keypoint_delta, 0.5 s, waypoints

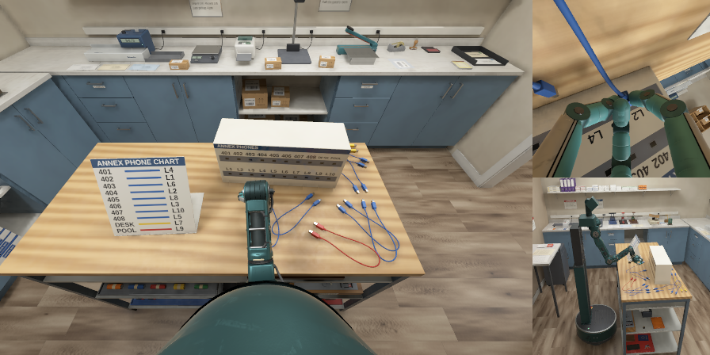R -66 653 480, -37 60 70, -65 -71 27, 8, tips 0 -7 153, 16 9 155, 10 -6 134. Base. Head 0 50. Camera 731, 0 77 64, 100 0 0

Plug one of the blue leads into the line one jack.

R490524502431444501462441504t500522487i476486486m500500500 B500500500
